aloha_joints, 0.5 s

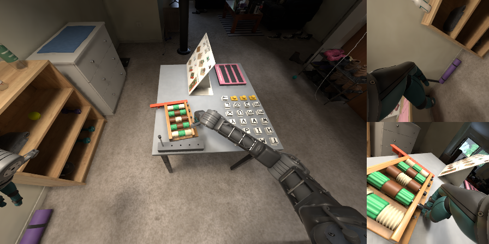R joints 26 39 -36 103 20 -74 47, 578 -250 37, 0 0 -100, 99 -16 0, 0, tips 15 43 124, 24 50 125, 6 50 125, -10 43 55. L joints 105 73 -116 103 58 -111 89, 427 545 185, -47 16 -87, -28 -96 -2, 21, tips 15 -21 124, 15 -72 125, 7 -44 74, -10 -41 66. Torso joints 374. Base. Head -20 57. Camera 225 -24 695, 51 -19 -84, -35 -94 0
[1.829, 1.282, -2.025, 1.789, 1.004, -1.929, 1.555, 0.22, 0.015, -0.021, 0.124, 0.015, -0.072, 0.125, 0.007, -0.044, 0.074, -0.010, -0.041, 0.066, 0.458, 0.680, -0.635, 1.792, 0.347, -1.296, 0.828, 0.00, 0.015, 0.043, 0.124, 0.024, 0.050, 0.125, 0.006, 0.050, 0.125, -0.010, 0.043, 0.055, 0.374, 0.000, 0.000, 0.000, -0.355, 1.001]

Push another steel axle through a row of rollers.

[1.830, 1.283, -2.025, 1.789, 1.003, -1.929, 1.553, 0.22, 0.014, -0.021, 0.124, 0.015, -0.072, 0.125, 0.007, -0.044, 0.074, -0.010, -0.040, 0.066, 0.469, 0.658, -0.646, 1.786, 0.333, -1.306, 0.834, 0.00, 0.016, 0.053, 0.120, 0.022, 0.045, 0.123, 0.006, 0.046, 0.123, -0.010, 0.043, 0.055, 0.374, 0.000, 0.000, 0.000, -0.354, 1.001]
